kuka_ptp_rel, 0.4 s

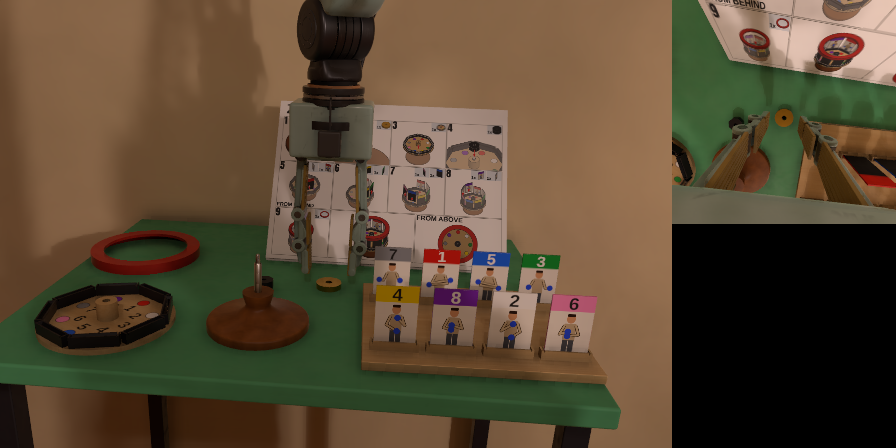R joints -32 58 85 0 37 33, 784 476 53, 0 -1 -100, 0 -100 1, 58. Torso joints 163. Camera -74 413 377, 95 6 -30, 7 -100 3

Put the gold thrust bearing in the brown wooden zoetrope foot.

PTP_REL {A1 0.00, A2 1.68, A3 -0.46, A4 -0.01, A5 -1.21, A6 0.02}
GRIP(55.9)
